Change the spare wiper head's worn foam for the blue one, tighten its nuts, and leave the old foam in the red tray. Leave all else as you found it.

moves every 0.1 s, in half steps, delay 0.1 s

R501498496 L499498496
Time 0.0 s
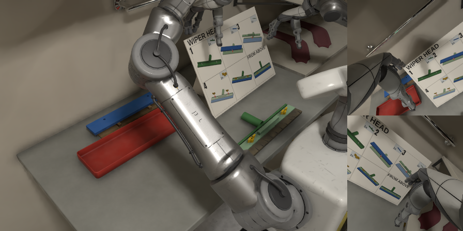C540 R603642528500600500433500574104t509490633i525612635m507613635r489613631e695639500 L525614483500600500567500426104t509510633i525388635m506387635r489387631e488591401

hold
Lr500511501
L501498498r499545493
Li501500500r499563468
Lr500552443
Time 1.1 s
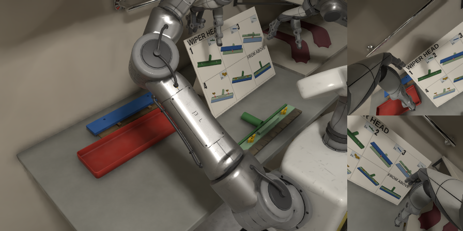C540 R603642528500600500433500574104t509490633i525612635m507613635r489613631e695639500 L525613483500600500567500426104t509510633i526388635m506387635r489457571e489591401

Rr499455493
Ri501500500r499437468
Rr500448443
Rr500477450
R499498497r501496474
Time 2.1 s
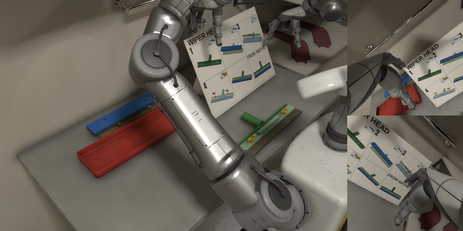C540 R603642528500600500431500573097t509495634i526607636m507609635r489543571e695639500 L525613483500600500567500426098t509505634i526392636m506391635r489456571e489591401

R482492490500486500500i500490500m500490500 Li500511500m500511500
R475490486502480501500i500490500m500489500 Li500509499m500511500
R470490484502476501500t500502499i500490500m500489500 Lt500498499i500509500m500511500
R468488483499474502500t501505500i500489500m500489500 Lt501495500i500510500m500510500
R466488483499472502500t501509500i500489500m500489500 Lt501491500i500510500m500510500
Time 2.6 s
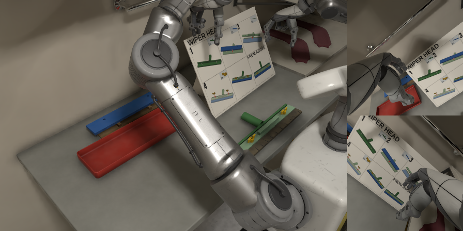C540 R597641526501600500421500561074t511503634i526592636m506593635r489543571e694633499 L525613483500600500567500426074t511497634i526407635m506407635r489456571e489591401

R468490483499474502500t502510500i500489500m500489500 Lt502490500i500511500m500511500
R471492486500478500500t502511500i500495500m500490500 Lt502489500i500510500m500511500
R478492489500484500500t502511500i500495500m500495500 Lt502489500i500505500m500505500
R484494491500488500500t501506500i500499500m501500500 Lt501494500i500501500m501500500
R490496491499492502500t500508499i499492499m500494499r500500499 Lt500491499i499506499m500506499r500500499
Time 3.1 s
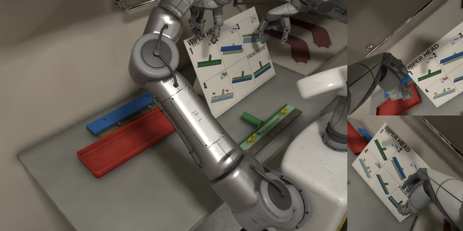C540 R590639523501600500411501545045t513519634i526580636m506579635r489543571e687635505 L525614483500600500567500426044t513481634i526421636m506421635r489456571e489591401

R494496494499494502500t500499500i500498500m500498500r500501500 Lt500501500i500502500m500502500r500501500
R497496495500496500500t500502500r500500501 Lt500499500r500500501
Rt500507499i500498499m500498499r500499500 Lt500494500i500502500m500502500r500499500
Rt501519496i499491498m500492497r500500497 Lt501481496i499508498m500508497r500500497
Rt500500501i500501500m500501500r500500499 Lt500499500i500499500m500499500r500500499
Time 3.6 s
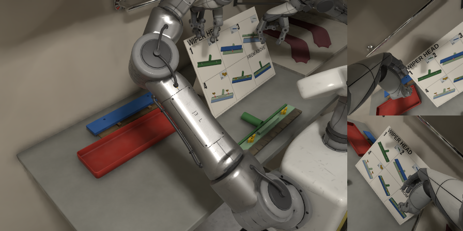C540 R589638522500600500409500541028t515529633i525573634m507574634r489543570e685636507 L525613483500600500567500426028t515471633i525427635m507427634r489456570e489591401

Rr500500501 Lr500500501
Rt498491502 Lr500500502
L499498496
R499496496 L500498494
hold
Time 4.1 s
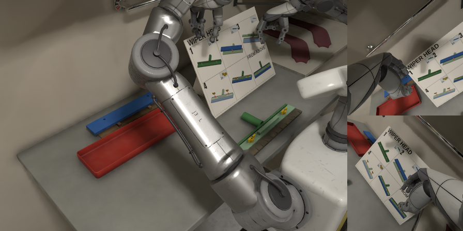C540 R589638522500600500409500541037t514524634i525577635m507577635r489543571e685636507 L525613482500600500567500426037t514476634i525423635m507423635r489457571e489591401

hold
hold
B500501499
B497508495
L499498496 B492520487
B487533478
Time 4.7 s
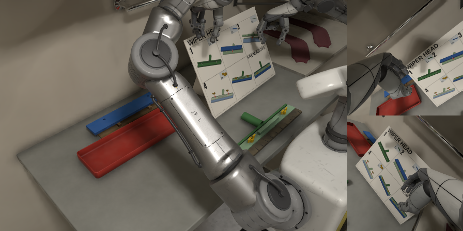C540 R589639521500600499409501542037t514524634i525577635m507577635r489543571e685636505 L525614482500600499566500425037t514476634i526423635m507423635r489457571e488591400

R498492487 B483544471
B479553466
B478559462
B478560461
B479558463
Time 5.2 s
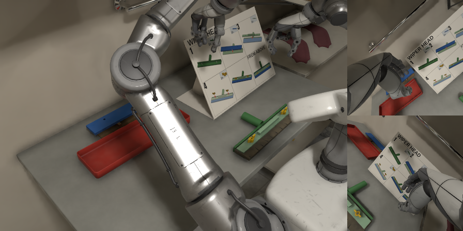C540 R593638494500600500415500553037t514524634i525577635m507577635r489543571e687636466 L525613463500600500556500417037t514476634i526423635m507423635r489457571e477591388

B480552466
B483543471
B487532479
B493519488
B495506492
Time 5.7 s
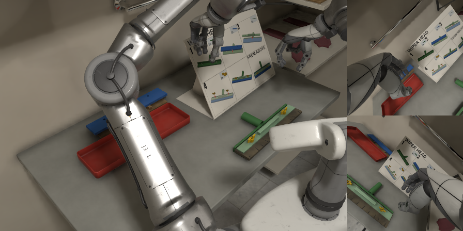C540 R594638475500600500421500561037t514524634i525577635m507577635r489543571e685636439 L523613451500600500548500412037t514476634i526423635m507423635r489457571e469591381

B488497483
B474492465
B462489449
B455488440
B455488439
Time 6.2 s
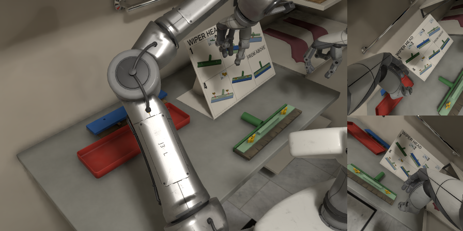C540 R624638460500600500430500571037t514524634i525577635m507577635r489543571e709635411 L551613446500600500536500407037t514476634i525423635m507423635r489457571e487591383

B460489446
B471492460
B485496479
hold
hold
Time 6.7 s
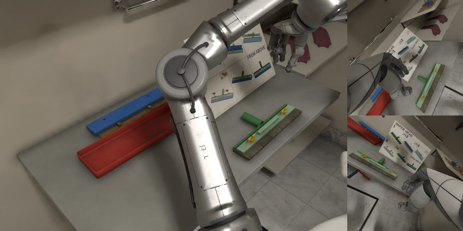C540 R648638444500600500438500579037t514524634i525577635m507577635r489543571e726636387 L574613439500600500525500403037t514476634i525423635m507423635r489457571e503592384

hold
hold
hold
hold
hold
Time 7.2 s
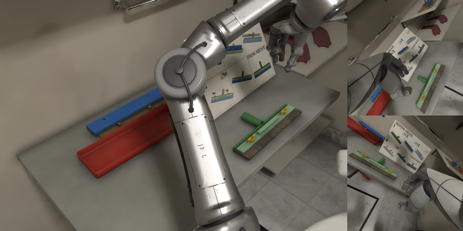C540 R648638444500600500438500579037t514524634i525577635m507577635r489543571e727636386 L574613439500600500525500403037t514476634i525423635m507423635r489457571e503591384

hold
hold
hold
E504494
E520474
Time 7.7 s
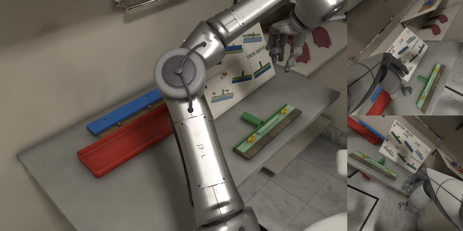C540 R648638444500600500438500579037t514524634i525577635m507577635r489543571e727636386 L574613439500600500525500403037t514476634i525423635m507423635r489457571e503591384

E540446
E556425
E556425
E540447
hold
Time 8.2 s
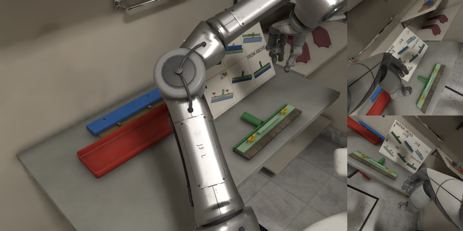C540 R648638444500600499438500579037t514524634i525577635m507577635r489543571e727636386 L574613439500600500525500403037t514476634i525423635m507423635r489457571e503591384

hold
hold
hold
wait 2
R488502499500498500500 L496508498
R476508500 L496518498500502500500e492502497
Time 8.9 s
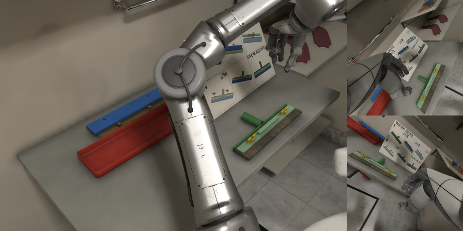C540 R647638445500600500438500579037t514524634i525577635m507577635r489543571e726636387 L573614439500600500525500403037t514476634i525423635m507423635r489457571e503592384

R462514502500496500500 L494532499500504500500e487500493
R452518501500494500500 L492540497500504500500e482506498
R437524504500492500500 L492552497500504500500
R425530505500490500500 L490562499500506498500
R413538508502488500500 L490576499500508498500
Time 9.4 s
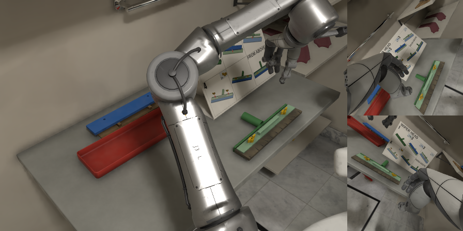C540 R636643446500600499434501575037t514524634i525577635m507577635r489543571e722640396 L572624439499600500522500402037t514476634i525423635m507423635r489457571e499593383

R405540509502488500500 L488586499500508500500
R401540507500488502500 L488592499500508500500
R401540507500486502500 L488592499500508500500
R403542507502486500500 L488590497500508500500
R405540507502488500500 L488584497500508500500
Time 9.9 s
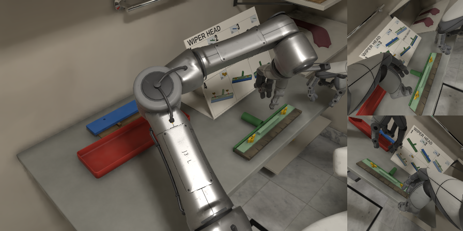C540 R611654449500600499426501567037t514524634i525577635m507577635r489543571e706648414 L570647440499600500514500401037t514476634i525423635m507423635r489457571e491604387

R413536508502490502500 L490574499500508498500
R425534507500490502500 L492564499500506498500
R441532504500492502500 L494550499500504500500
R458530502502494502500 L496540498
R478526500 L498528496
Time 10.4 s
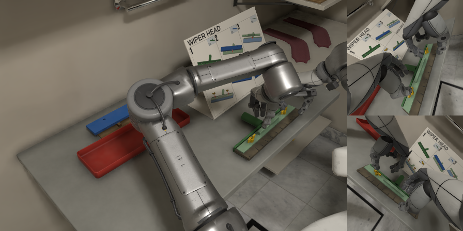C540 R591664451500600499420501560037t514524634i525577635m507577635r489543571e689656427 L568666440500600500509500400037t514476634i525423635m507423635r489457571e486614390

R492522497 L500520496
R498514498 L500510498
R498510498500500500500 L498506498
L498504498
hold
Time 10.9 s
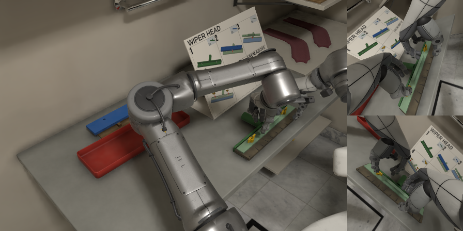C540 R590669451500600499420500560037t514524634i525577635m507577635r489543571e689659427 L568669440500600500509500400037t514476634i525423635m507423635r489457571e486616391

hold
hold
R498506502 L498502500
R493514505 L496506504
R491524511 L493514507
R489530513 L493516507
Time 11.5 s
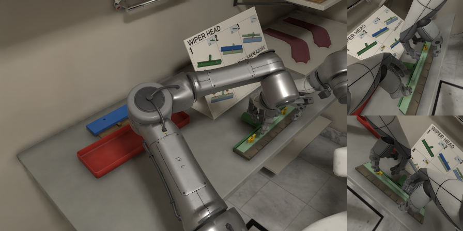C540 R589672453500600499420500560037t514524634i525577635m507577635r489543571e688661427 L567671441500600500509500400037t514476634i525423635m507423635r489457571e485617391

R491536511 L493516507
R493536505 L493514507
R496530502 L495512506
R496522498 L496508504
R498520498 L498506502
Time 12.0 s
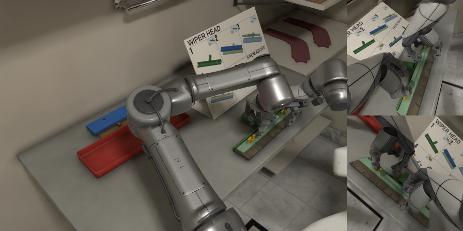C540 R588678455499600500420499560036t514524634i525576635m507576634r489543571e688666426 L566675443500600500509500400037t514476634i525423635m507423635r489457571e485620392

R500522498m500502501 L498504502
Ri501503501
Ri501503502 L498500500
Ri501504502m501504502 L498500500
hold
Ri501505502
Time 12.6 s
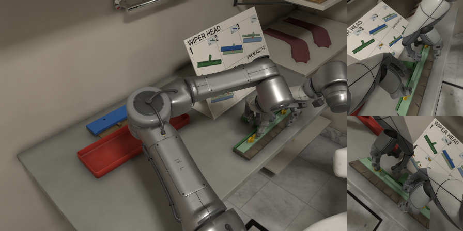C540 R588678455498600501420497560036t514524634i526575635m507576635r489543571e688666426 L566675443500600500509500400037t514476634i525423635m507423635r489457571e485620392

Rm500504502
Ri501506502m500505502
L500500502
Rm500505502
Ri501507502
L498498500
Ri501508502m500505503
L498502500
Rm500506502 L498510500
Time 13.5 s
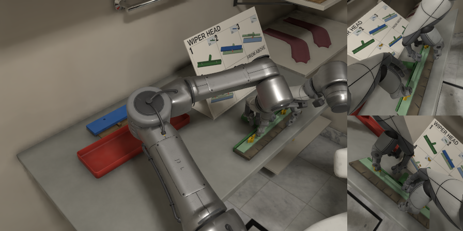C540 R588678455497600501420497560036t514524634i525576636m507577635r489543571e688666426 L566675444500600500509500400037t514476634i525423635m507423635r489457571e485620392

Ri501509501 L498516500
L498516500
L498514500
Ri501509501 L498512500
Ri501510501 L498508504
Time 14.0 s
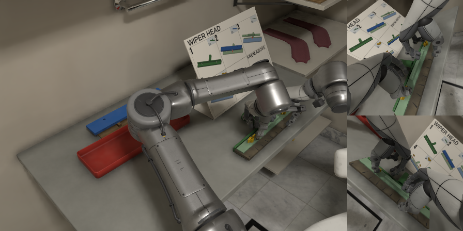C540 R588678455498600501420497560037t514524634i525576635m507577635r489543571e688666426 L566680443500600500509500400037t514476634i525423635m507423635r489457571e485622393

L499502510
Ri501510502m501506503 L496500518
L494500524
L484500523
L474500518
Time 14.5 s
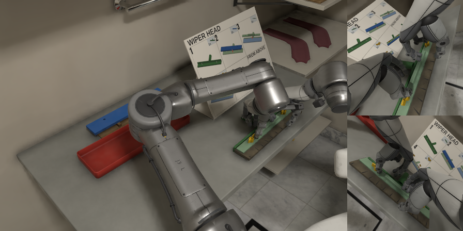C540 R588678455498600501420497560037t514524634i526577635m507578635r489543571e688666426 L565680448500600500509500400040t514479634i525423635m507423635r489457571e485623393

Ri501510501 L465500507t501496500
L462500494
L463500482t501497500
L470500473
Ri501510502 L483500468
